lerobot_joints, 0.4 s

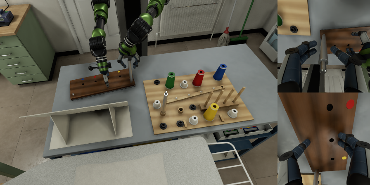R joints 11 -5 88 10 -44 164, 485 -284 38, 0 0 -100, -100 -1 0, 73, tips 0 -45 145, 12 45 146, -12 46 146. L joints -32 25 70 36 -79 113, 527 -136 167, 0 1 -100, -13 -99 -1, 36, tips 0 27 145, 12 -26 147, -12 -27 146. Torso joints 838. Base. Camera 1207 -209 813, -59 10 -80, 21 98 -4
{"right_j1.pos": 10.7, "right_j2.pos": -5.1, "right_j3.pos": 87.7, "right_j4.pos": 10.2, "right_j5.pos": -43.7, "right_j6.pos": 164.0, "right_grip.pos": 58, "right_thumb_x.pos": 0.0, "right_thumb_y.pos": -45.2, "right_thumb_z.pos": 145.3, "right_index_x.pos": 11.5, "right_index_y.pos": 45.0, "right_index_z.pos": 146.0, "right_middle_x.pos": -11.5, "right_middle_y.pos": 45.5, "right_middle_z.pos": 146.1, "left_j1.pos": -32.3, "left_j2.pos": 25.4, "left_j3.pos": 70.0, "left_j4.pos": 36.1, "left_j5.pos": -78.9, "left_j6.pos": 113.2, "left_grip.pos": 29, "left_thumb_x.pos": 0.0, "left_thumb_y.pos": 26.9, "left_thumb_z.pos": 145.5, "left_index_x.pos": 11.5, "left_index_y.pos": -26.1, "left_index_z.pos": 146.8, "left_middle_x.pos": -11.5, "left_middle_y.pos": -26.6, "left_middle_z.pos": 146.2, "t1.pos": 837.8, "forward.pos": 0.0, "left.pos": 0.0, "turn_left.pos": 0.0}

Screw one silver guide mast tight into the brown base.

{"right_j1.pos": 10.7, "right_j2.pos": -5.2, "right_j3.pos": 86.9, "right_j4.pos": 10.3, "right_j5.pos": -42.7, "right_j6.pos": 163.9, "right_grip.pos": 58, "right_thumb_x.pos": 0.0, "right_thumb_y.pos": -45.1, "right_thumb_z.pos": 145.6, "right_index_x.pos": 11.5, "right_index_y.pos": 43.9, "right_index_z.pos": 146.5, "right_middle_x.pos": -11.5, "right_middle_y.pos": 44.5, "right_middle_z.pos": 146.1, "left_j1.pos": -36.8, "left_j2.pos": 19.4, "left_j3.pos": 79.1, "left_j4.pos": 10.8, "left_j5.pos": -60.1, "left_j6.pos": 163.3, "left_grip.pos": 29, "left_thumb_x.pos": 0.0, "left_thumb_y.pos": 26.7, "left_thumb_z.pos": 145.7, "left_index_x.pos": 11.5, "left_index_y.pos": -26.0, "left_index_z.pos": 147.0, "left_middle_x.pos": -11.5, "left_middle_y.pos": -26.5, "left_middle_z.pos": 146.1, "t1.pos": 837.4, "forward.pos": 0.1, "left.pos": 0.1, "turn_left.pos": 0.0}
